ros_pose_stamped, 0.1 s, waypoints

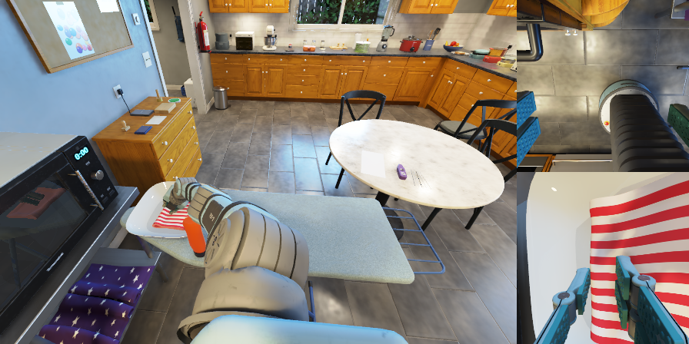R 441 -656 929, 57 -28 -77, -80 6 -60, 25. L 552 212 1132, 0 0 -100, 0 -100 0, 120. Camera 28 -86 1592, 6 -78 -62, -100 -8 0
right_pose: {position: {x: 0.4405, y: -0.6561, z: 0.9294}, orientation: {x: -0.613, y: 0.715, z: -0.309, w: 0.131}}
right_gripper: {position: 0.0254}
left_pose: {position: {x: 0.5522, y: 0.2118, z: 1.1315}, orientation: {x: -1.000, y: 0.000, z: 0.000, w: 0.000}}
left_gripper: {position: 0.1200}

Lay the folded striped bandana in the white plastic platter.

right_pose: {position: {x: 0.4386, y: -0.6567, z: 0.9282}, orientation: {x: -0.612, y: 0.716, z: -0.310, w: 0.131}}
right_gripper: {position: 0.0274}
left_pose: {position: {x: 0.5515, y: 0.2118, z: 1.1314}, orientation: {x: -1.000, y: 0.000, z: 0.000, w: 0.000}}
